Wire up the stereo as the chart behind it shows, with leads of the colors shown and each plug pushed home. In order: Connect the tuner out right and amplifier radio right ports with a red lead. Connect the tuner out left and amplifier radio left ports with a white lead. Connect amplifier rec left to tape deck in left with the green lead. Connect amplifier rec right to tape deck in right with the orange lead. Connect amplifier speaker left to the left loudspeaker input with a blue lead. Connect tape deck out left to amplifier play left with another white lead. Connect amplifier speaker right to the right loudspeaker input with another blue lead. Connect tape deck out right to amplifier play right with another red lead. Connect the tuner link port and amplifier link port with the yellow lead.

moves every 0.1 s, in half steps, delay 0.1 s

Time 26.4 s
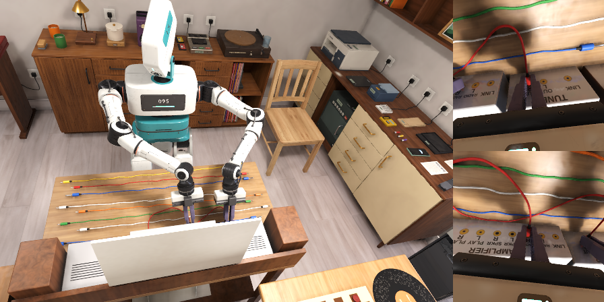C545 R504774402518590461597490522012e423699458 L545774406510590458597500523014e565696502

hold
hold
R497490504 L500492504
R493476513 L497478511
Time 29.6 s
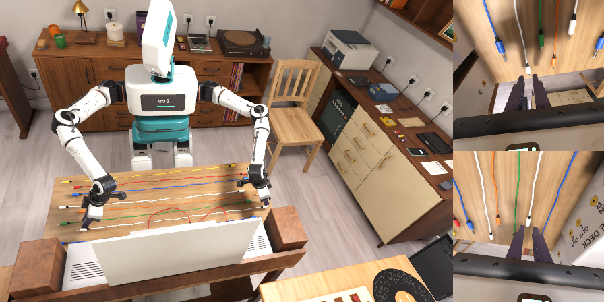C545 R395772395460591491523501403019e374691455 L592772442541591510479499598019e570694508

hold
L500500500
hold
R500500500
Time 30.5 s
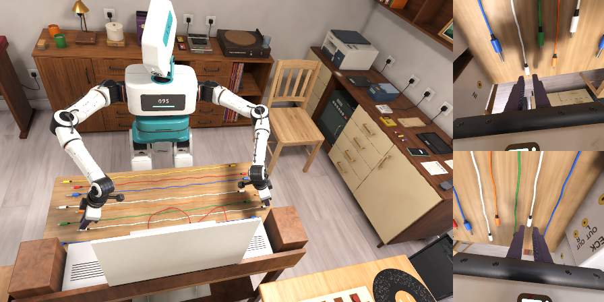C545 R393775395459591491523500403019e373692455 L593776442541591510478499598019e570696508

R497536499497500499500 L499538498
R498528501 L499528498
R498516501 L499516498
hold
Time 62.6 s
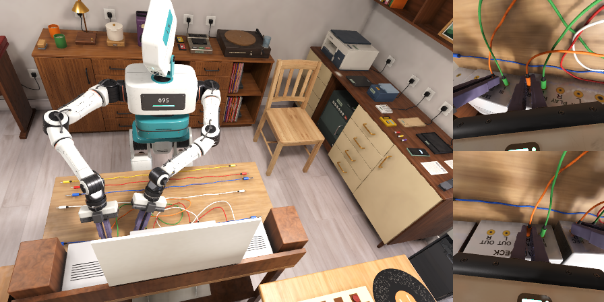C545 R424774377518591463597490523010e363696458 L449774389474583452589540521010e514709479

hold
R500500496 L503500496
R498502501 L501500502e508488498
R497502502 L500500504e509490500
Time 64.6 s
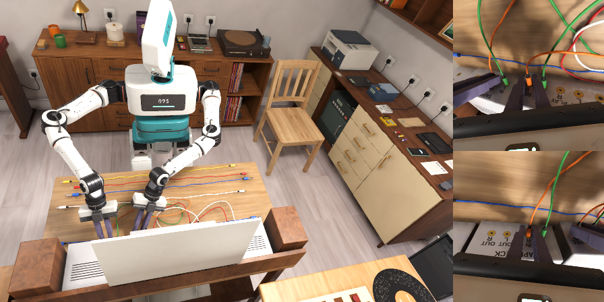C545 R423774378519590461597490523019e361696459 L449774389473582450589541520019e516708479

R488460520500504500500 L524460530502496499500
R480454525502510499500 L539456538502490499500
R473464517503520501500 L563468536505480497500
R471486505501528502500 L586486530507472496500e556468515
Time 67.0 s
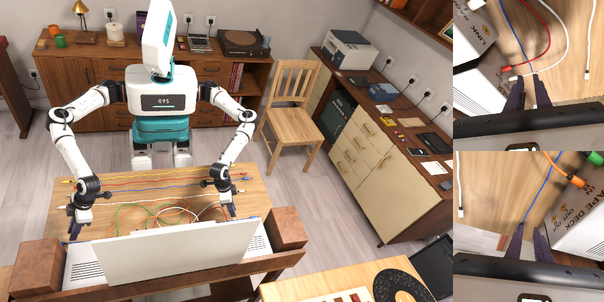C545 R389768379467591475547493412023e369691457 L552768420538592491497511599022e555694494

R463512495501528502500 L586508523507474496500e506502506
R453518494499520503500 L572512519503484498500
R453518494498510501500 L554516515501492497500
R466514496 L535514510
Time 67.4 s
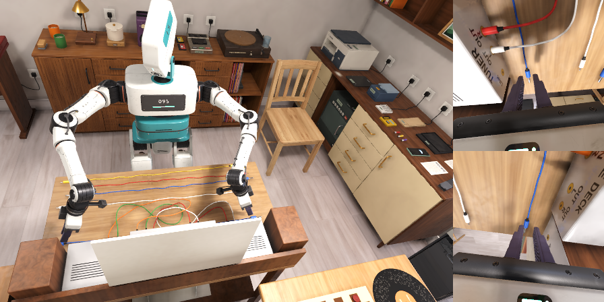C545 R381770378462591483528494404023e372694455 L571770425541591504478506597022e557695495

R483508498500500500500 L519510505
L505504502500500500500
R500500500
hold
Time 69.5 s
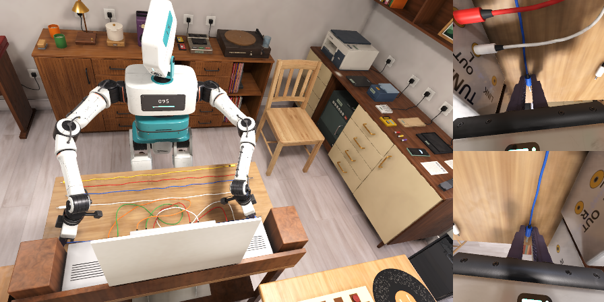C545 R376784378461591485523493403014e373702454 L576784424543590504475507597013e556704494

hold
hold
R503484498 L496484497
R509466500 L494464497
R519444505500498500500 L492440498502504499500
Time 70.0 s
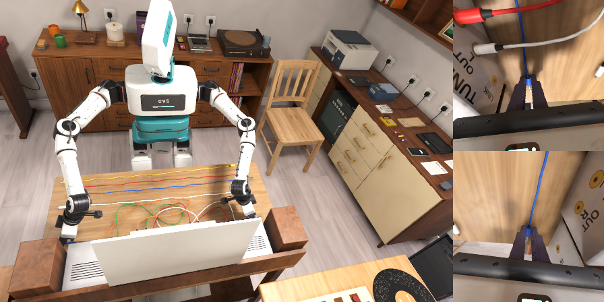C545 R376783377461591485523493403013e373701454 L576783424543590504475507597013e556703494

R531434510500494500500 L491428500502508499500e506456506
R555440517501484502500 L498438501502520499500
R577456523501474502500 L508458502503530498500
R590476526501468502500 L515480503505536497500
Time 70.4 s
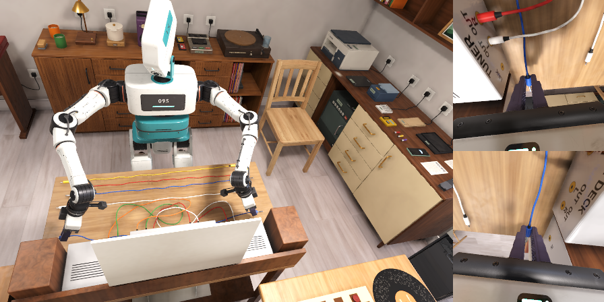C545 R383770379462591482529493404013e372693455 L575769424544590501483507598013e558695496

R590492526501464502500 L515494503505536497500
R591500523503464501500 L516500505503536498500
R592500522503464501500 L518500504503536498500
R593498524501462502500e528488496 L519500505503538498500
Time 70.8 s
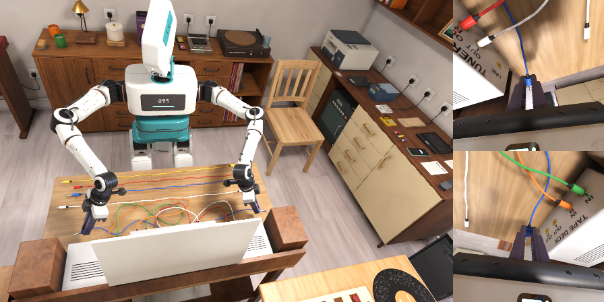C545 R403767385466590473552494415013e374689455 L578767425545589492510503599013e565693502

R592498526501462502500e527484499 L516500505504538500500
R589498528503464501500 L515498506503536498500
R589498528502464499500 L514500504503536498500e522490531
R588500527500464500500 L515502503505536497500e519492530
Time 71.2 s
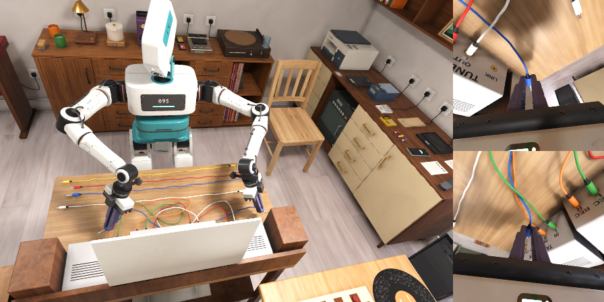C545 R423766390473590465574496433013e381687454 L582766426542589482538500593013e571693509

R585500526501464502500 L516500505505536497500
R585500526503462501500 L515500506503536498500
R586500527503462501500 L515498506503536498500
R587498529500464500500 L515498506503538498500
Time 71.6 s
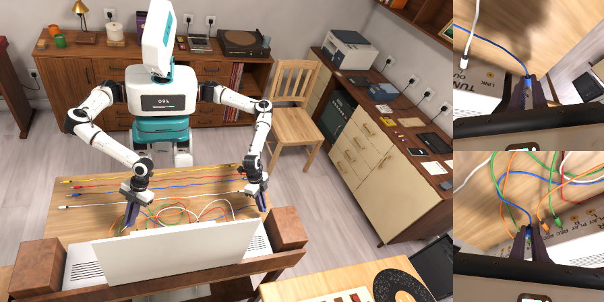C545 R443766396483590460590497456013e387686454 L585767427538589474562497579013e576692516

R588500531500464500500 L516500505503538498500
R590500530501462502500 L516500505503536498500
R591502527501462502500 L515500506503536498500
R592500529500464500500 L516500507503536498500
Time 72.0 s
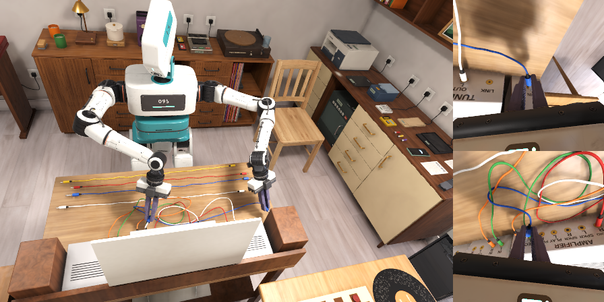C545 R462766403494590457598499483013e396687454 L588767428531589467581493558013e580694523

R593500531500464500500 L514500508503536498500
R589504528500466500500e552504508 L513500507503534498500e510500522
R580510524502470499500 L514506504503532498500e506500515
R560520510500478500500 L516520496503524496500
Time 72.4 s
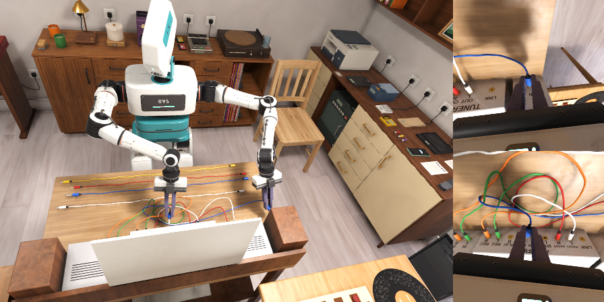C545 R482767409504590458600500510013e407688455 L591767429523590462594491534013e582695529

R541532495500484500500 L514534488502516499500
R524534489 L509536483502510499500
R512526489 L507530484
R505514493 L505516493
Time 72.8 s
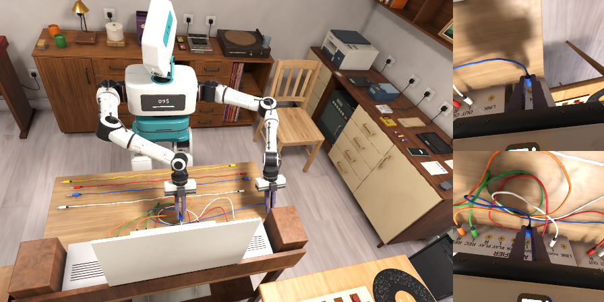C545 R492772409509591459598500522013e414693456 L594773427518590460597490521013e582697528

hold
L500500500
hold
hold
hold
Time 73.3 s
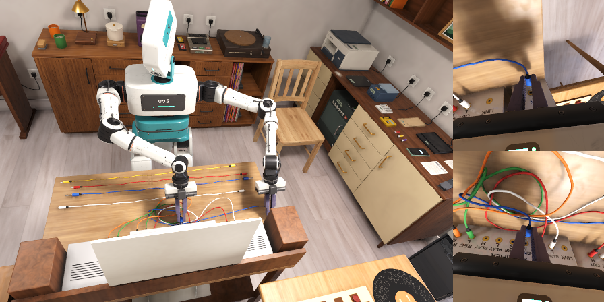C545 R493774408509591459598500522013e415694456 L595775426518590460597489520013e582698526

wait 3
R499500498
R498500497 L500498496
R499500494 L501498493
R501500490 L502500492
R503500489 L501500490
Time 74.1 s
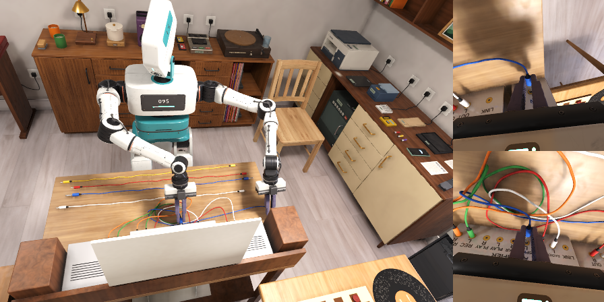C545 R492774407509591459598500522013e415694456 L595774425518590460597489520013e581698525

R501500490 L501500490
R501500490 L501498490
R502500487 L501498490
R501500486 L503500489
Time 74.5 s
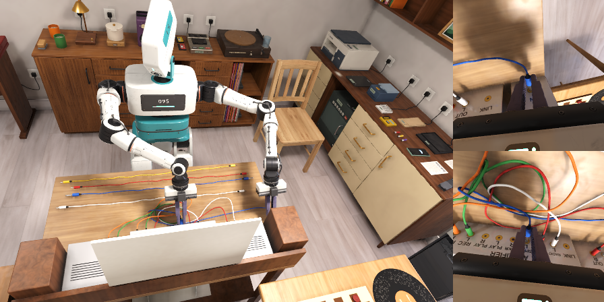C545 R493774405510591459597500522013e416695456 L595774423518590461597489520013e580698523

R502500487 L503500489
R500500488 L503500489
R502500487 L503500489
R503500485498500501500 L504500486
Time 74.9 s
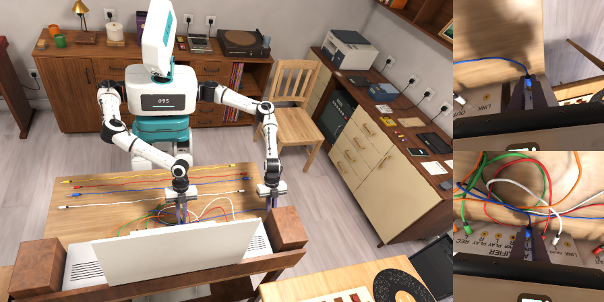C545 R493774403510591459597500522013e417696456 L596774421518590461597489520013e579699521

R501500486 L505500484
R501500486 L505500484
R502500483 L505500484
R504500479 L505500481
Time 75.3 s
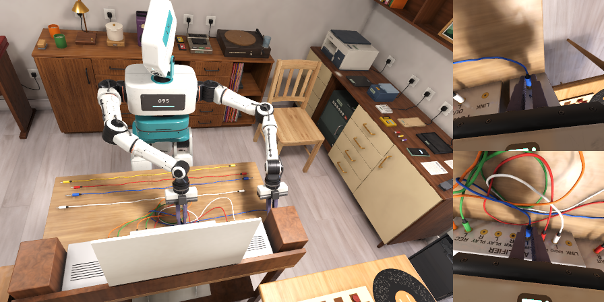C545 R494774402509591460597500523013e419697457 L596774419518591461597489520013e578699519

R504502479 L506500478
R505502476 L507500476
R504502479 L506500478
R504502482 L505500481
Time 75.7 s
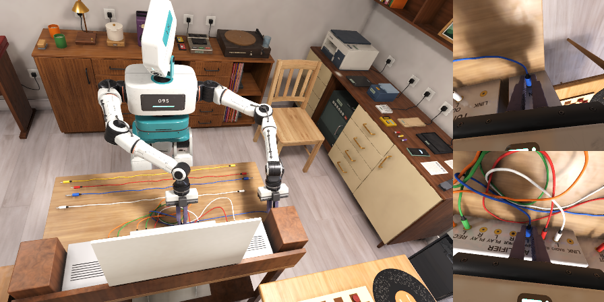C545 R494774400509591460597500522013e421698457 L596774417518591462597489520013e577700516

hold
hold
R502502495 L502498495
R498502501 L499498503
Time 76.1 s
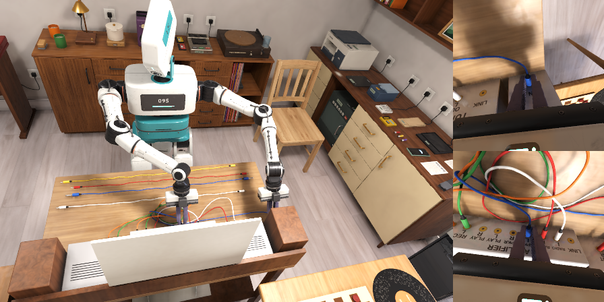C545 R494774399509591459597500522013e421699457 L597774417518591462597489520013e576700515

L498498505
R497500502 Le503492505
hold
hold
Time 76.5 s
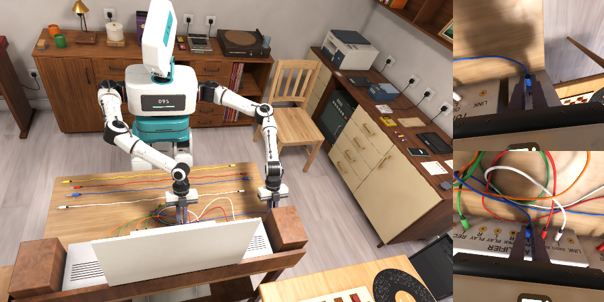C545 R494774399510591459597500523013e420698457 L596775417518590460597489520013e577699517

L500498500
L498498501500500500500
hold
L499498503
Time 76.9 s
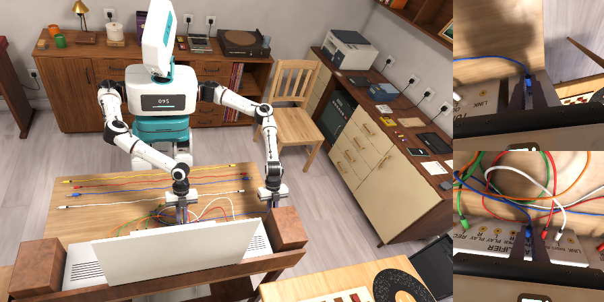C545 R494774399510590459597500523013e420698457 L596775417518590460597489520013e577699517

L500498500
hold
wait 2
R499500503501502502514 L500498500500500500515
R499500503501500502509 L500498500500500500509
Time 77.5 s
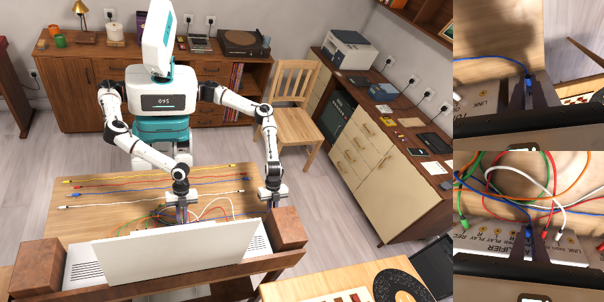C545 R494774399510590458597500523013e420698457 L596774417518590460597489520013e577699517

hold
hold
hold
R500500500
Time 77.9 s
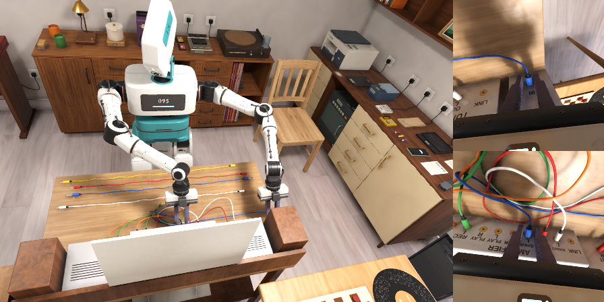C545 R494774399509591459597500523027e420698457 L596774417518590460597489520028e577699517

hold
R498490505 L498492508
R496474514 L495478516
R485460522500504500500 L490462526500496500500
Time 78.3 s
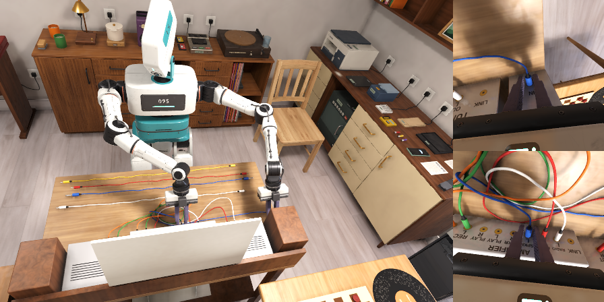C545 R494774400509591459597500523022e419697457 L596774417518590460597489520022e577698518

R468454529500510500503 L480452534500490500503
R440466524500520500500 L474462535498482501500
R415484515502530499500 L472482532498472501500
R399500508502536499500 L472498527499466503500
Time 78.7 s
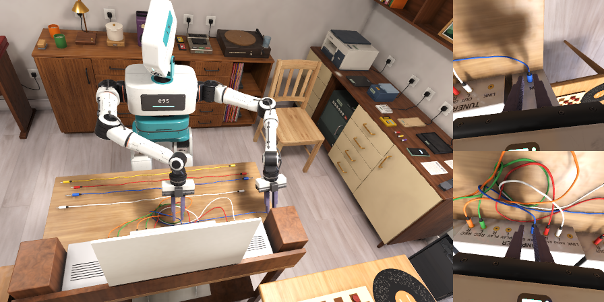C545 R487765405506590458599500515022e412689455 L593765424521590461596490528022e581694525

R395504506501536502495 L472502525499466503503
R398504506501538502500 L475504525498464501503e496486497
R403504506501538502500 L474504524498464501503
R404504505503538501505 L473504522499464503495
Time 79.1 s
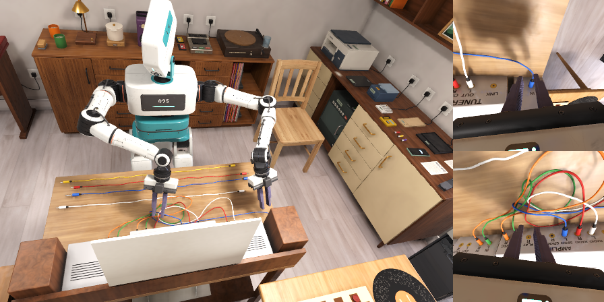C545 R465765407495590458599500488025e397685454 L587765430530589466585491552025e581692525

R407504506503538501500 L474506524499464503500
R407502506501536502500 L473506526499466503500
R406502509501536502500 L472502525498466501500
R406502509500538500500e452492508 L472502525498464501500
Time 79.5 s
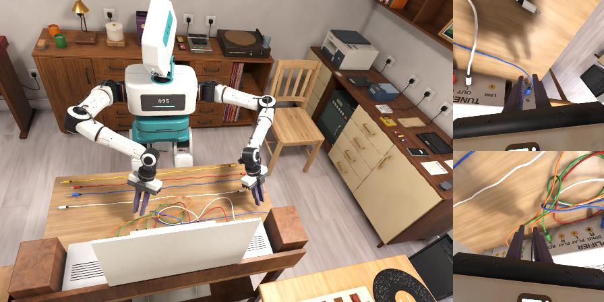C545 R445766408484591461592500461020e386684455 L581766435537589474569493572020e579691523

R407504506500538500500e451492511 L474502524497464504500
R408504508501536502500 L474504524497464504500
R409506509501536502500 L472504525498464501500
R408506508501536502500 L472504525498466501500e486490478
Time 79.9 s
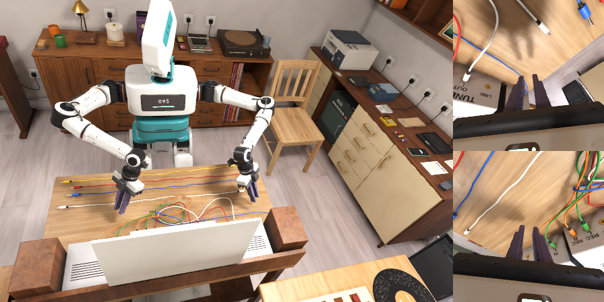C545 R424766410474591467578500437020e374683457 L575766440541590483547496588020e577691519

R406504509500536500500 L472504525499466503500e487492480
R405502510500538500500 L472504525499464503500
R407502510501538502500 L472506525498464501500
R407504510503536501500 L471506525498464501500
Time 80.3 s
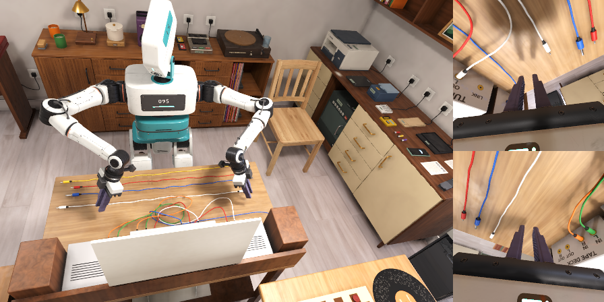C545 R403767412466591475557499418020e362684461 L569767446543590493522497598020e575690515

R406502511500536500500 L469506526499464503500
R404504512500536500500 L470504528499466503500
R404508512501534502500e454508528 L472504527498466501500
R410510516501526502500e454504532 L483510535498472501500
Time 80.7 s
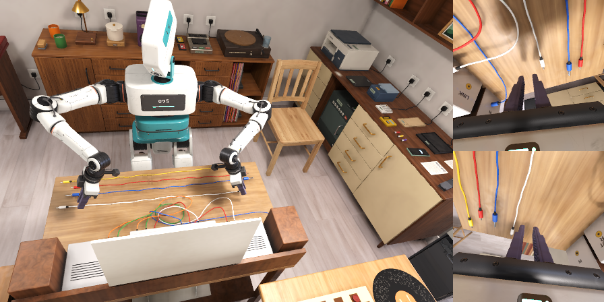C545 R383768414461591486533500406020e351686466 L563768452543590503495499600020e572691512

R424514520500516500500 L502518545498480501500
R444516519500508500500 L516520546499488503500
R462514514 L520516532
R478510510 L514510517500498500500
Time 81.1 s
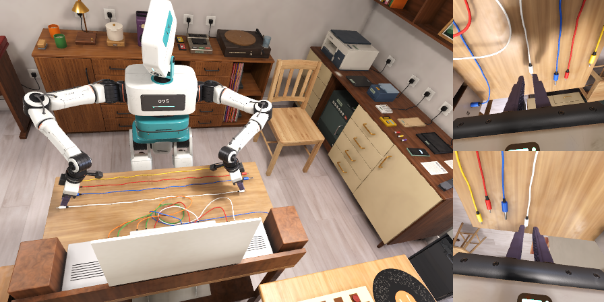C545 R366771418460591492519500402020e341688473 L562771460541591509479500598020e575692515

hold
hold
hold
R498514497 L499516498e496500493
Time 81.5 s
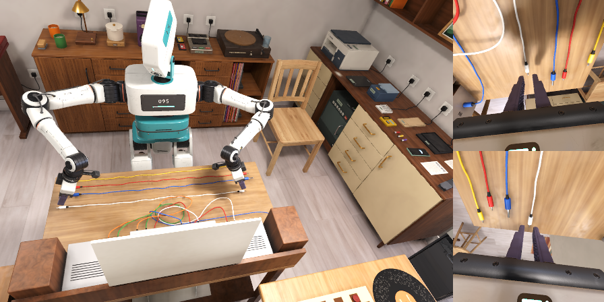C545 R363772420459591492519500402020e339689475 L564773463541591509478500598020e576693517

R496530493499498503500e501524493 L499532498502502499500e495506491
R494542494 L501542497e498516492
R493544495 L501544497500502500500e499518494
R495536496 L501536497500502500500e496510493
